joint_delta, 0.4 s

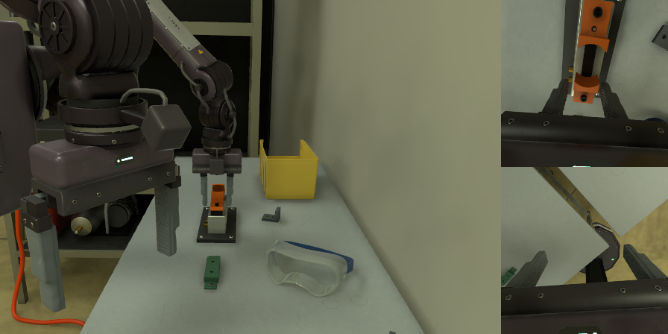R joints 142 -1 -123 94 -51 50 -173, 441 48 254, 0 0 -100, 0 -100 0, 110. L joints 35 144 -84 127 -40 16 36, 113 541 84, 0 0 -100, 74 67 0, 45. Torso joints 702. Base. Camera 751 -150 460, -59 75 -30, 78 62 2

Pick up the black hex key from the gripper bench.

R501499500499499502500500 L632533545503330523459500 T499 B500500500
